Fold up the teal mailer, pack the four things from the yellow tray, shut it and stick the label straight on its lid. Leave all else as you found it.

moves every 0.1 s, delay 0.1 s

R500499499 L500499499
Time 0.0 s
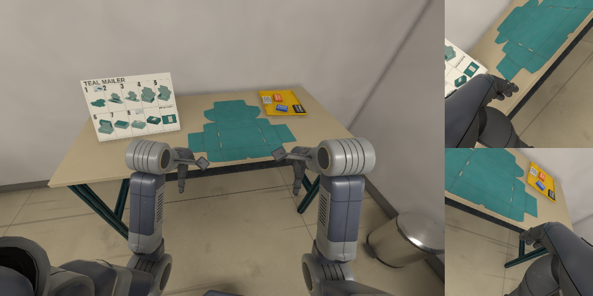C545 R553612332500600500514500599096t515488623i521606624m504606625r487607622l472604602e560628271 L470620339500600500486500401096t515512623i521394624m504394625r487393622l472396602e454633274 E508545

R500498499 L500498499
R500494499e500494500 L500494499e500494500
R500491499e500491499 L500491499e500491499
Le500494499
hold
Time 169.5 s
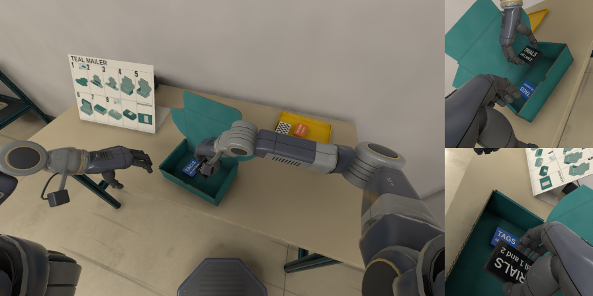C552 R486634335501600499422501563048t515515624i521578625m504578625r488578622l472574609e584589305 L434620315510599507418512445076t515499624i521408625m504407625r487408621l472406607e376579229 E500552

hold
R503499500
hold
hold
R502500500
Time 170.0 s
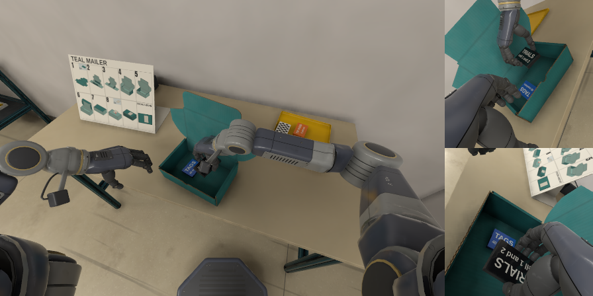C552 R486634336500600500423500563048t515515624i521578625m504578625r488578622l472574609e584589305 L434620315510599507418512445076t515499624i521408625m504407625r487408621l472406607e375579229 E500552

R503500500
hold
hold
hold
R500511499
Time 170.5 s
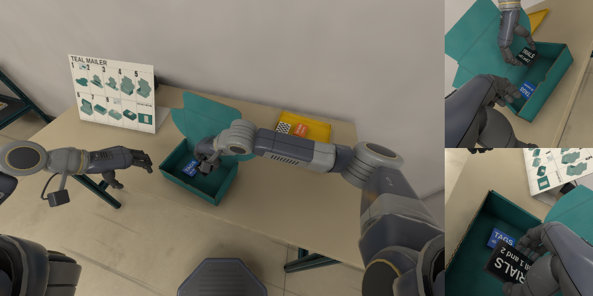C552 R486634336500600500423500564048t515515624i521578625m504578625r488578622l472574609e584589304 L434620315510599507418512445076t515499624i521408625m504407625r487408621l472406607e375579229 E500552

R500524499
R501535499t503537489r500495499e499515493
R501540499e498517491
R501535499e497516492
R501525499
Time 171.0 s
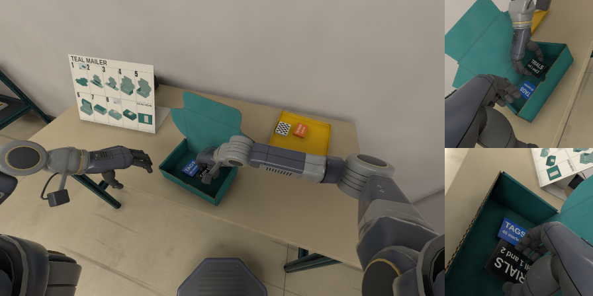C552 R486651336500600500423500563048t515515624i521578625m504578625r487578622l472574609e583596301 L434620315510599507418512445076t515499624i521408625m504407625r487408621l472406607e375579229 E500552

R501517499
R501510499t501529493i500484497m500492498r500496499
R501505499t500510499i500494500m500497500r500499500
R501501499t500499500i500501500m500501500r500501500l500501500
Rt500498500i500502500m500502500r500502500l500503500
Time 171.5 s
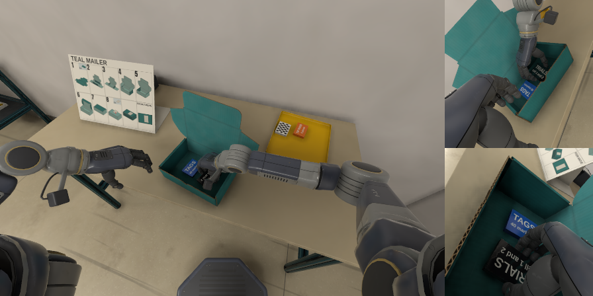C552 R486657336500600500423500564050t515513624i521579626m504579625r487578622l472574609e583600299 L434620315510599507418512445076t515499624i521408625m504407625r487408621l472406607e375579229 E500552

Rt500497500i500503500m500503500r500504500l500504500
Rt500497500i500504500m500504500r500504500l500505500
Rt500491500i500510500m500511500r500508500l500513500
Rt500494500i500511500m500511500r500506500
Rt500497500i500510500m501510500
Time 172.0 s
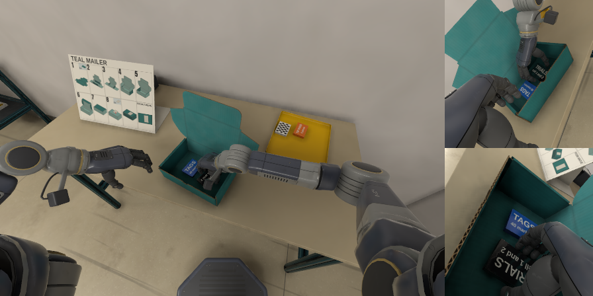C552 R486658336500600500423500564065t515507625i521586626m504586625r487585622l472586610e583600299 L434620315510599507418512445076t515499624i521408625m504407625r487408621l472406607e375579229 E500552

Rt500501500i500501500
Ri500496500
Ri500495500
Rm500501500
hold
Rm499500500
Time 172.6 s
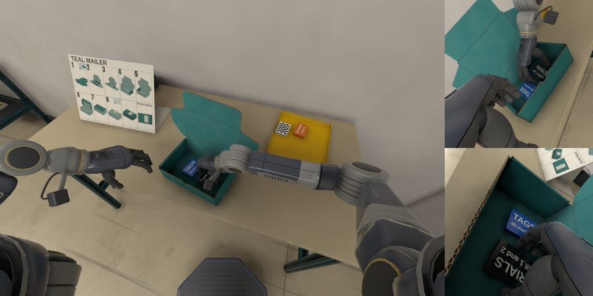C552 R486658336500600500423500564068t515506624i521587626m504592625r487587622l472590609e583600299 L434620315510599507418512445076t515499624i521408625m504407625r487408621l472406607e375579229 E500552

Rm500499500
hold
Ri500499500m500498501
hold
Rm500497501
Rm500497500
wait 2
R501486499m500497500
R501471499
R501457499e503479511
R504451496500501500500e505475511
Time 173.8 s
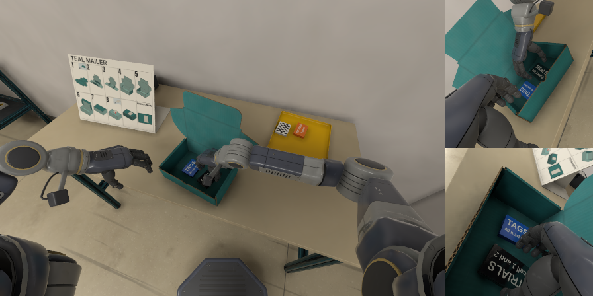C552 R486649336500600500423500564066t515506624i521586626m504587626r487587622l472590609e583598300 L434620315510599507418512445076t515499624i521408625m504407625r487408621l472406607e375579229 E500552

R521460486500504500500e520483498
R541474475500507500500t500498500i500502500m500502500r500502500l500502499
R555486467500509500500
R561495463499510500500t500499500e549503451
R563499463499511500500l501500500e549499441
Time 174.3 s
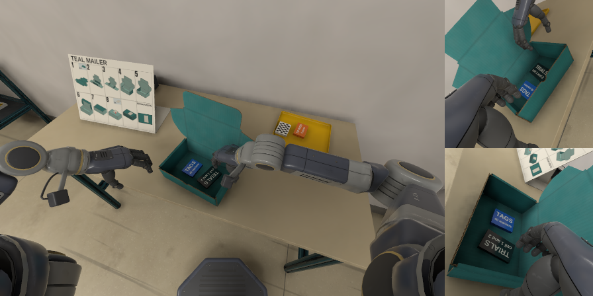C552 R505633325500600501431499572068t515505624i521588626m504589626r487589622l472591608e598592293 L434620315510599507418512445076t515499624i521408625m504407625r487408621l472406607e375579229 E500552

R564499466500512499500t500497500i500504500m500503500r500503500l501501500e546495430
R566498476499514499500l500501500e540489423
R568498490499517500500t500496500i500504500m500504500r500504500l499503499e530482423
R565498512499520500500t500496500i500503500m500503500r500503500l499503499e517483445
R559497532499522499500t500495500i500504500m500504500r500504500l500504498e507489475
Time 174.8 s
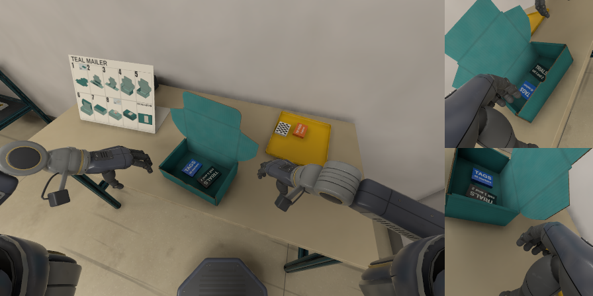C552 R544632316499600501457499590077t515501625i521593626m504593626r487593622l472594607e622586249 L434620315510599507418512445076t515499624i521408625m504407625r487408621l472406607e375579230 E500552

R548497549500521499500e501496505 L500500500
R540497558500521500500t500496500i500504500m500504500r500504500l500504498e498499524
R535496562500520500500e495499536
R532496563500519499500t500497500i500504500m500504500r500504500l499506497e492499541
R532496563501520499500t500498500e490496542
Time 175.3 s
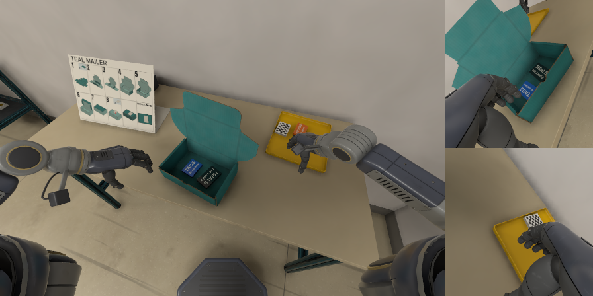C552 R565630344500600499492501600088t515495624i521598626m504598626r487598622l473596607e621584257 L434620315510599507418512445076t515499624i521408625m504407625r487408621l472406607e375579229 E500552

R532496563501520500500t500497500i500503500m500504500r500504500l499506497e487494542
R531496563501519500500e483493544
R531497563501519499500t500496499i500503499m500505500r500505500l499506497e479492545
R531497562501520499500i500503499l500505497e475490545
R530496560501519499500t500497499e470488545
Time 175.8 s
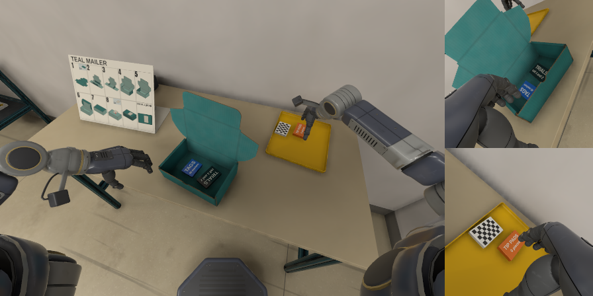C552 R583629379499600499529501596096t515490624i521603625m504604626r487605622l472601604e613581281 L434620315510599507418512445076t515499624i521408625m504407625r487408621l472406607e375579229 E500552

R525497551502516499500l500502499e469488540
R520497540502513499500
R512498522501507499500
R504499507501502498500
hold
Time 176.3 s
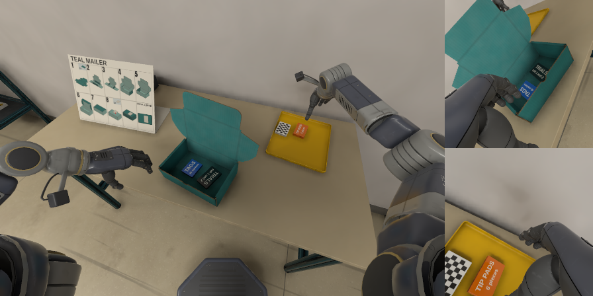C552 R594628400499600499550501587096t515488623i521605624m504605626r487606622l472604603e599575299 L434620315510599507418512445076t515499624i521408625m504407625r487408621l472406607e375579228 E500552

hold
hold
hold
R499501498
hold
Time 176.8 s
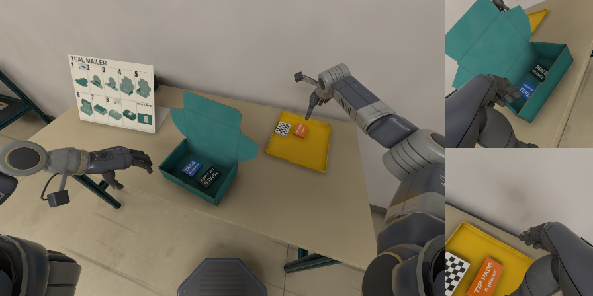C552 R594628400500600500550500587096t515488623i521605624m504605626r487606622l472604603e599575300 L434620315510599507418512445076t515499624i521408625m504407625r487408621l472406607e375579229 E500552

hold
hold
R500515499
R500533500
R500546500
R500550500
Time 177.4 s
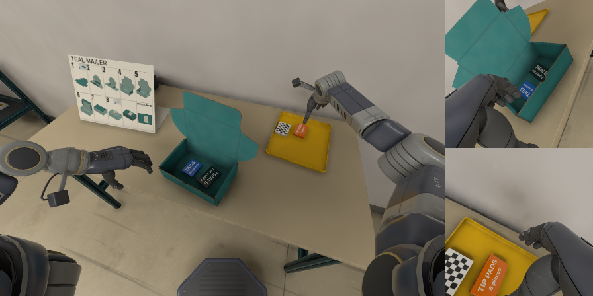C552 R594635400500600500550500587096t515488623i521605624m504605626r487606622l472604603e597579300 L434620315510599507418512445076t515499624i521408625m504407625r487408621l472406607e375579229 E500552

R500543499
R501531499e489510504
R501520499
R500513498t500508501i500494501m500497500r501496500l500497502
R499506498t500516501i500486501m500489500r501489500l500491505
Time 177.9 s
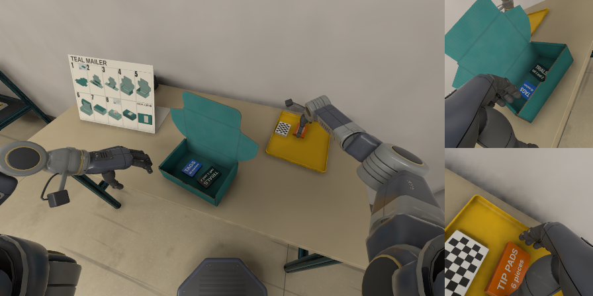C552 R594656400500600500550500587096t515488623i521605624m504605626r487606622l472604603e591587301 L434620315510599507418512445076t515499624i521408625m504407625r487408621l472406607e375579228 E500552

Rt500515501i500486501m500489500r500489500
Rt500512500i500489500m500488500r500489500l501491504
Rt500499500i500502500m500488500r500489500l501491503
Rt500510501i500496501m500499500r500499500l500497501
Rt500527500i499489501m500498500r500499500
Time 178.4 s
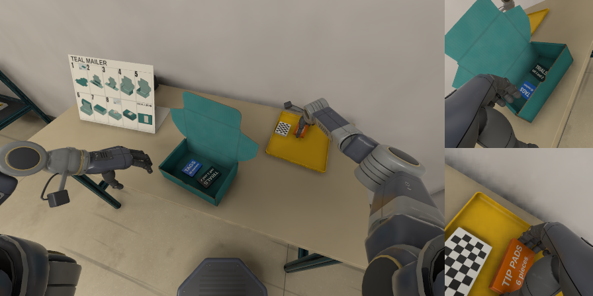C552 R594658401501600501550499587081t516498624i521594625m504594625r487593622l473591608e591588301 L434620315510599507418512445076t515499624i521408625m504407625r487408621l472406607e375579229 E500552

Rt501543496i499481500m500495500r500497500
R501500499t501543494i499479500m500491500
Rt501541494i500477500l500501500
R501499499m501490500
R501496499t500539494r501493501 L500500500
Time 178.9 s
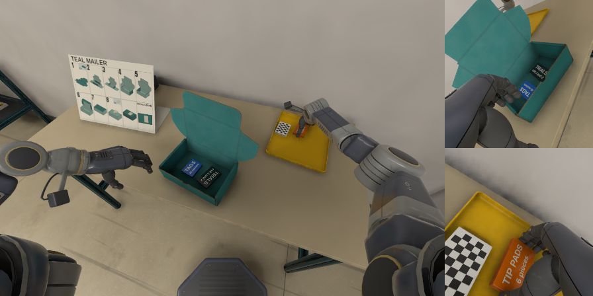C552 R594658401501600500550499587078t516503625i521595625m504595625r487595621l472592608e591588301 L434620315510599507418512445076t515499624i521408625m504407625r487408621l472406607e375579229 E500552

R500489499 L500501500
R500475499
R500461499i499477500m500489500r501494500
R498451496e514479498
R494448492e516477495
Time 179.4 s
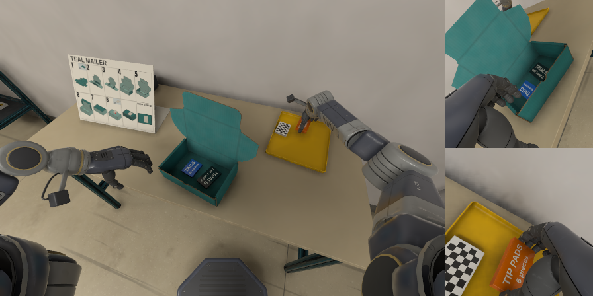C552 R594648400501600500550499586078t515502624i522595625m504595625r488595622l472592608e594584299 L434620315510599507418512445076t515499624i521408625m504407625r487408621l472406607e375579229 E500552

R485456478
R474468463
R466483451e521500479
R461497445e517505479
R459504444e512509482
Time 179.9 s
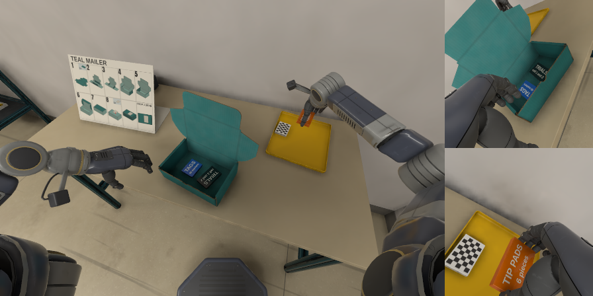C552 R583627386501600501550499586078t515503624i521595625m504595625r488595621l472592608e606578291 L434620315510599507418512445076t515499624i521408625m504407625r487408621l472406607e375579229 E500552

R458504444e507509487
R458504443e503510491
R459504443e500512494
R459505443e495512500
R458504444e491512506
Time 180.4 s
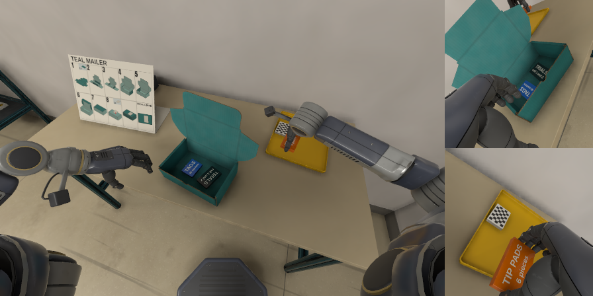C552 R561629355501600501550499587078t515503624i521595625m504595625r488595621l472592608e610583284 L434620315510599507418512445076t515499624i521408625m504407625r487408621l472406607e375579229 E500552

R458504444e485514512
R457505445e478516518
R452505448e466514529
R447504455499499500500e454499543
R441504469e440483553
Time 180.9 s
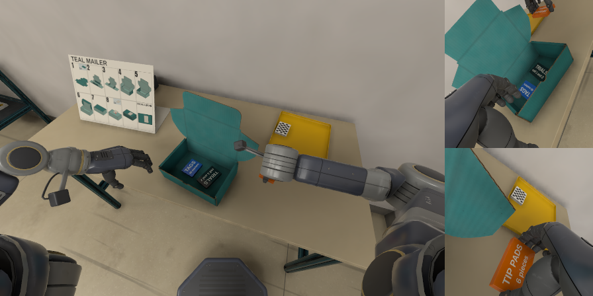C552 R537631325500600501550499586078t515503624i521595625m504595625r488595621l472592608e600591292 L434620315510599507418512445076t515499624i521408625m504407625r487408621l472406607e375579229 E500552

R436504485e428473551
R434504504e429465541
R436503519t499539495r500493501e432459528
R440502530e441455518
R443500537e447469508
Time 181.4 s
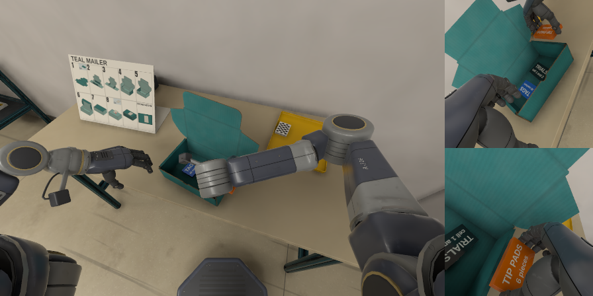C552 R503634322501600500550499587078t515502624i521595625m504595625r488595621l472592608e564575316 L434621315510599507418512445076t515499624i521408625m504407625r487408621l472406607e376579229 E500552

R445500540e451490500
R447500539e455498496
R456501534e458502493
R466501526e468504492 L501499499
R483500514t502539495r500494500e481502495
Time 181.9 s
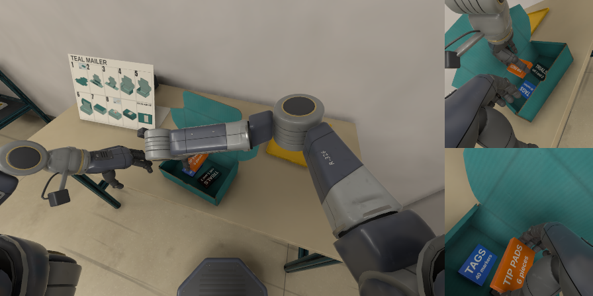C552 R473634342501600500550500587078t514502624i521595625m504595625r487595622l472592608e536567316 L434620315510599507418512445076t515499624i521408625m504407625r487408621l472406607e376579229 E500552

R496500504e496502498
Re501500500
hold
R502500499
hold
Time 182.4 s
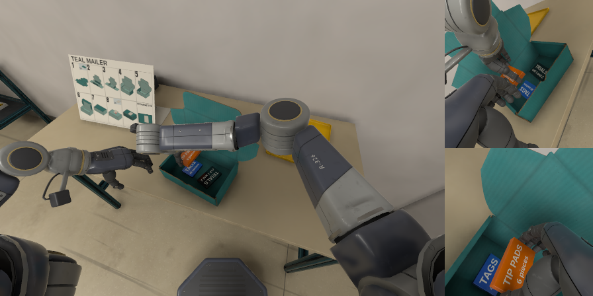C552 R468634346500600500549500587078t514502624i521595625m504595625r487595621l472592608e531568315 L434620315510599507418512445076t515499624i521408625m504407625r487408621l472406607e376579229 E500552

hold
hold
R502499499 L502499498
hold
Rt503539495r500493501
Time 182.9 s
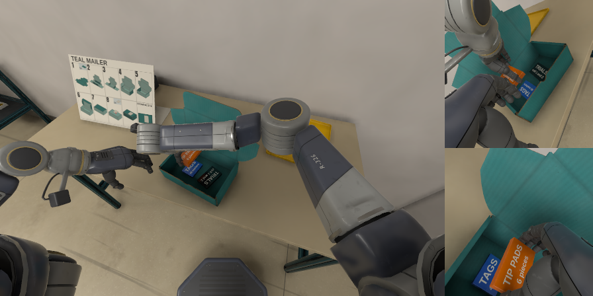C552 R469634346500600500550500587078t514502624i521595625m504595625r487595621l472592608e532568315 L434620315510599507418512445076t515499624i521408625m504407625r487408621l472406607e376579229 E500552

hold
hold
R501510499 L491500497
R502522499 L481500495
R502531498 L472499494
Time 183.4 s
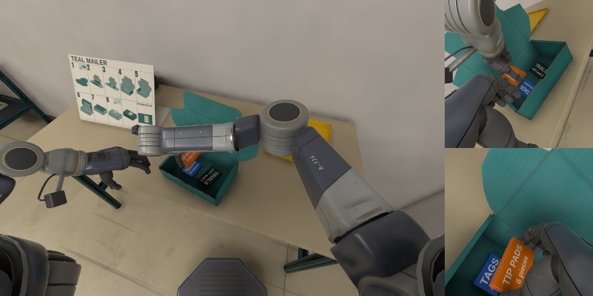C552 R469638346500600500549500587078t515502624i521595625m504595625r487595622l472592608e531569315 L431621314510599507418512445076t515499624i521408625m504407625r487407621l472406607e376579228 E500552

R501535498e495517496 L467499493e504499487
R501530499e495513496 L470499493e503498490
R501520499 L477499495e502500494
R501513499 L489500497e501501498
R502509499t500530498i500483501m500492500r501496500 L498500498e500500501
